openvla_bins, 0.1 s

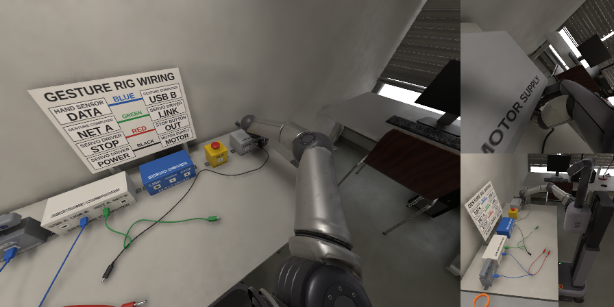R 150 -41 790, -2 70 72, 86 -36 37, 7, tips 11 28 104, 22 48 105, 4 49 104, -9 36 47. Base. Camera 559, 0 -73 -69

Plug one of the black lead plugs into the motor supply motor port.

127 128 128 128 128 128 0 128 128 128 128 128 128 128 128 128 128 128 128 128 128 128
